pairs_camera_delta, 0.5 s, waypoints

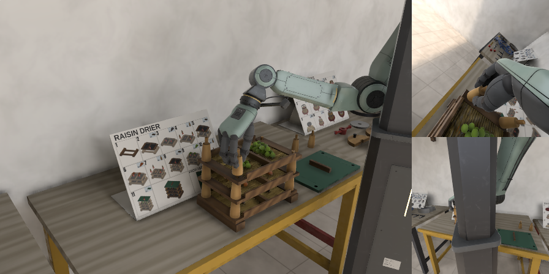R 95 69 1155, -1 91 41, -71 28 -64, 20, tips 19 34 148, 31 74 150, 8 73 150, -14 51 68. Base. Camera 782, 1 -91 -41

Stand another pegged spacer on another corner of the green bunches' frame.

position x=-2 y=+10 z=+5 rotation rx=+0.0 ry=+0.0 rz=+0.1 grip=-15 thumb thumb_x=+2 thumb_y=+8 thumb_z=-2 index index_x=-1 index_y=-6 index_z=-2 middle middle_x=+0 middle_y=-2 middle_z=-1 ring ring_x=+0 ring_y=-1 ring_z=+0 | base forward=+0 left=+0 turn_left=+0.0
